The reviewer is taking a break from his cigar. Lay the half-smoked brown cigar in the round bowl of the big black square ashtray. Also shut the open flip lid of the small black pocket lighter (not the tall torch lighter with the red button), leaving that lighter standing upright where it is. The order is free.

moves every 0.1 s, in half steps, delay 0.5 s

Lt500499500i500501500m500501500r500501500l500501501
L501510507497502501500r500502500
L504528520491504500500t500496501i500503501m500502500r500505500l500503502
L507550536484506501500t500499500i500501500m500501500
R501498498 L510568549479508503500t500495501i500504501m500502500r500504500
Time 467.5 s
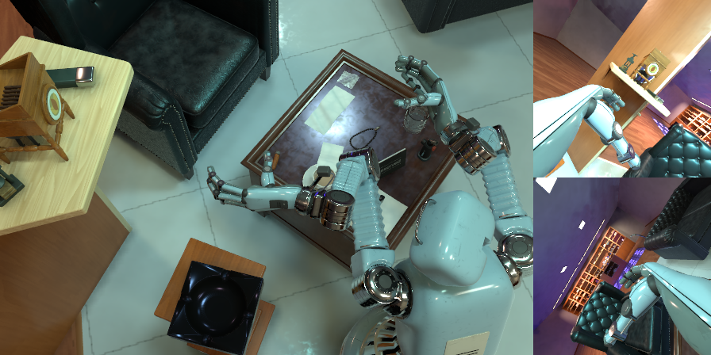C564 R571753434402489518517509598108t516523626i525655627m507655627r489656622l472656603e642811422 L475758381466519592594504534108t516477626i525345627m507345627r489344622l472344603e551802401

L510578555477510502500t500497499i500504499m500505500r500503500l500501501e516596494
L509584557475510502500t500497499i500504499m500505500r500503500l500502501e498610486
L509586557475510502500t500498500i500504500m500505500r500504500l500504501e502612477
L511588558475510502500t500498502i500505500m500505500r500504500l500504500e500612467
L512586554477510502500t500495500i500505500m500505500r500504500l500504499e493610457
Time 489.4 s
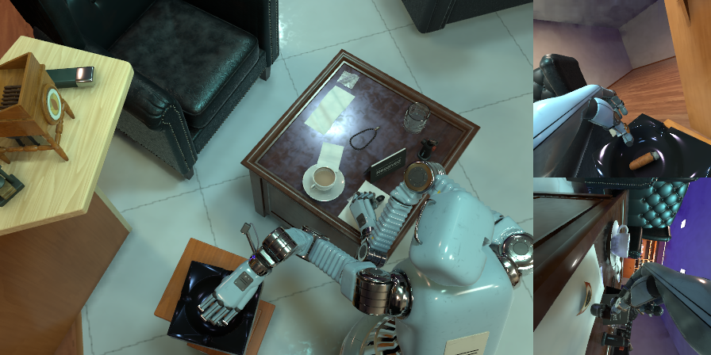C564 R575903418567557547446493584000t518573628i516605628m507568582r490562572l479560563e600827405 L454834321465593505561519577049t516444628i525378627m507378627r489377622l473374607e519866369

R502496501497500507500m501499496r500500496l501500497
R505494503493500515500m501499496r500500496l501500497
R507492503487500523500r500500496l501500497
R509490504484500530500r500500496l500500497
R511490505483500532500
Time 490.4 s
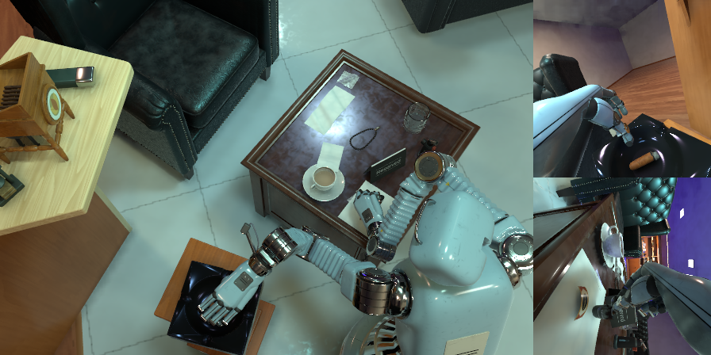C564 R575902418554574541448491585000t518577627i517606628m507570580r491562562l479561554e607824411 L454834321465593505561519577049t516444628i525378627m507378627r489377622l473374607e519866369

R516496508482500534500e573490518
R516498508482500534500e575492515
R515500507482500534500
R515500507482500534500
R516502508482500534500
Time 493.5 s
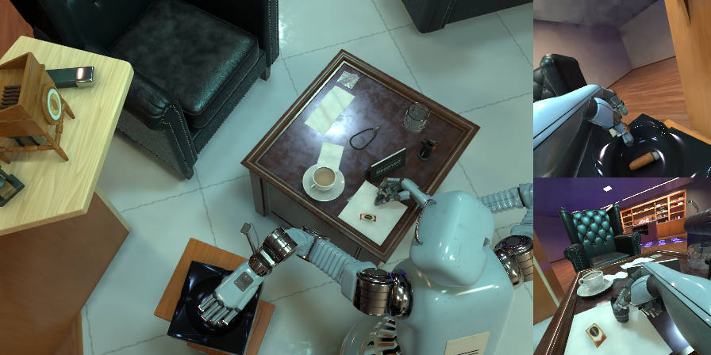C564 R586905423426562475462492592000t519577627i516608627m507570580r490564557l478563550e696840398 L454834321465593505561519577049t516444628i525378627m507378627r489377622l473374607e520866368

Rt498496499m500499501r500497506l501499504e503504495
Rt499499498r500500507l501500503
Rt499503498
R500500500t499501499r500502504l501500502
Rr500501502l501500502
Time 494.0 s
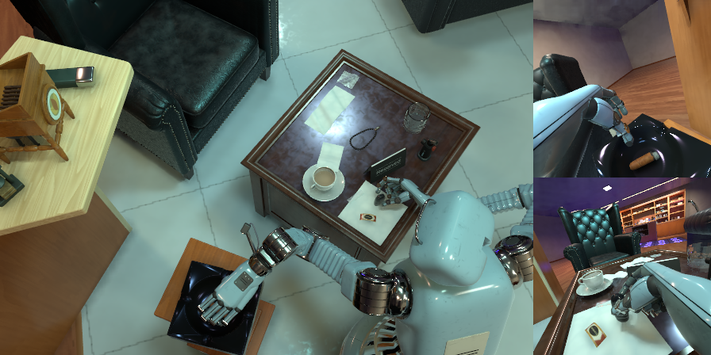C564 R586905424426562475463493592010t519567629i516617628m507570580r490564560l478562553e696841397 L454834321465593505561519577049t516444628i525378627m507378627r489377622l473374607e520866369

R502496501t499498500i500502500l501500502
R508482502r500500501l501500502e514490493
R515464505501500498500t499496500i500504500l501500502e527478488
R526448510504500491500e531458490
R529440513508500482500t499495500i500504500e528440497
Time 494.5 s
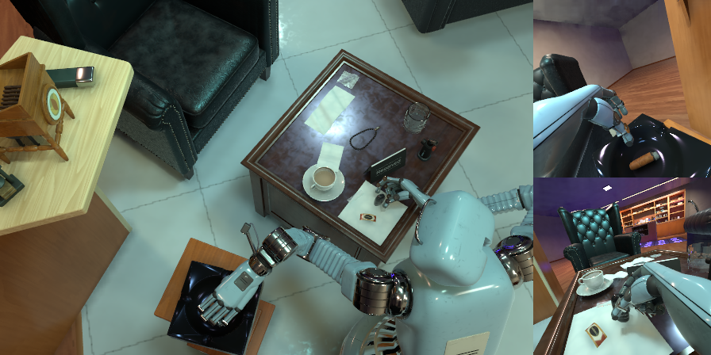C564 R586905424426562475463493592014t517562627i516617627m506570581r491563570l479560559e696841397 L454834321465593505561519577049t516444628i525378627m507378627r489377622l473374607e520866368

R525444514513500477500l500501501 L501498498
R519458511514498474500t499496500i500503500
R516466512514498474500
R515470509514500475500t500497500i500502500 L500500500
R513478506511500481500
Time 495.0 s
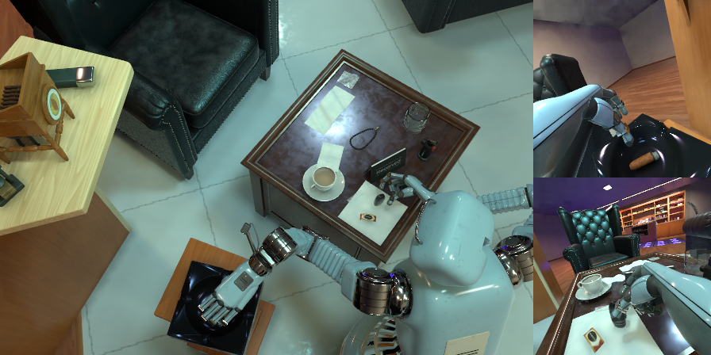C564 R590897425429566477463493592019t517559627i516621627m506569581r491563572l480560562e702833395 L454834321465593505561519577049t516444628i525378627m507378627r489377622l473374607e520866369

R509486504506500487500
R504492502503500493500
Rt499499500
hold
Rt499499500
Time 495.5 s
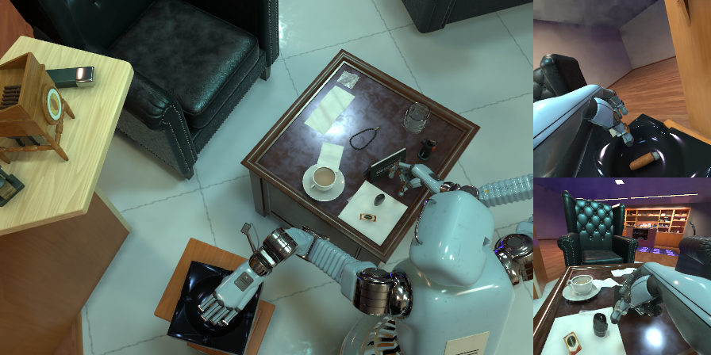C564 R596888428445582485460490591024t517555628i516624627m506569581r491563572l479561563e703820398 L454834321464593505561519577049t516444628i525378627m507378627r489377622l473374607e519866369

hold
R500500500
hold
hold
hold
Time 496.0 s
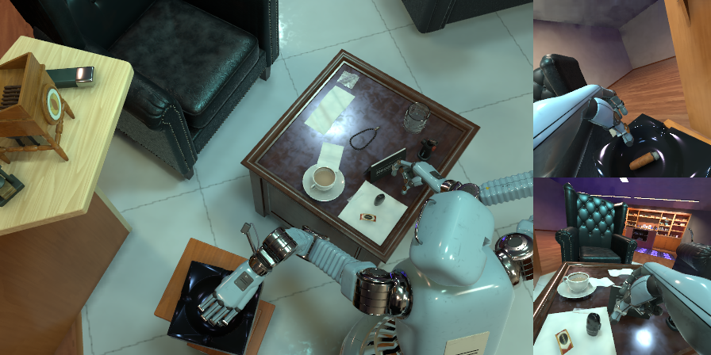C564 R597886429451586488460490591026t517554628i516625627m506569581r491563572l479561563e702817398 L454834321465593505561519577049t516444628i525378627m507378627r489377622l473374607e519866369

hold
hold
hold
hold
hold
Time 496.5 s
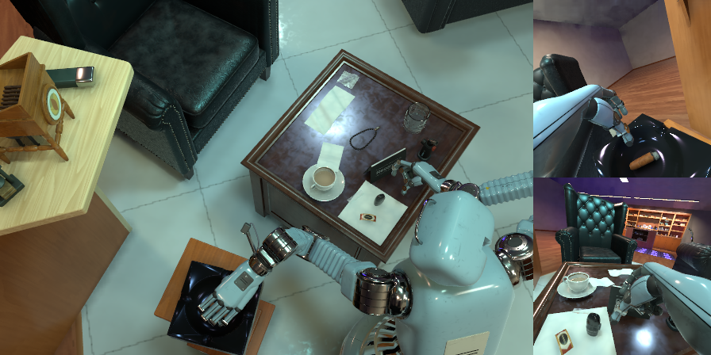C564 R597886429451586488460490591026t517554628i516625627m506569581r491563572l479561563e702817398 L454834321465593505561519577049t516444628i525378627m507378627r489377622l473374607e519866369

done
